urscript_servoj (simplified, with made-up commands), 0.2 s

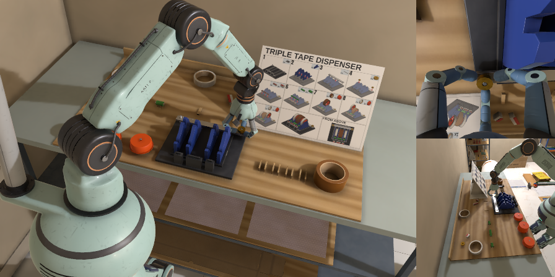R joints 30 43 92 6 39 -93, 459 -274 41, 0 0 -100, 52 85 0, 33, tips 0 -25 132, 21 12 133, -21 12 132. Torso joints 280. Base. Camera -612 -478 1035, 69 21 -69, 32 -95 3
servoj([0.5177, 0.7542, 1.5987, 0.1122, 0.6778, -1.6247])
rq_move(196)
set_thumb([0.000, -0.025, 0.132])
set_index([0.021, 0.012, 0.133])
set_middle([-0.021, 0.012, 0.132])
set_torso([0.280])
set_base([0.000, 0.000, 0.0000])

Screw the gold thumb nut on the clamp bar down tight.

servoj([0.5179, 0.7548, 1.5973, 0.1110, 0.6784, -1.6293])
set_middle([-0.021, 0.013, 0.133])
set_base([0.000, 0.000, 0.0001])
